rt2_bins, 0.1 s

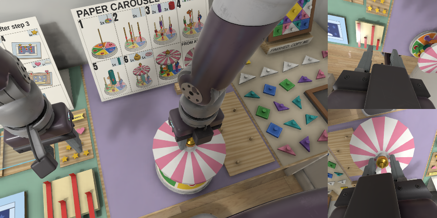R 332 -14 982, 0 0 -100, -1 100 0, 38. L 376 251 1030, -1 0 -100, 0 -100 0, 46. Base. Camera 149 109 1469, 49 -16 -86, -31 -95 0

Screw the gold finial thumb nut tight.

0 128 128 128 128 128 128 152 128 128 128 128 128 128 131 128 128 128
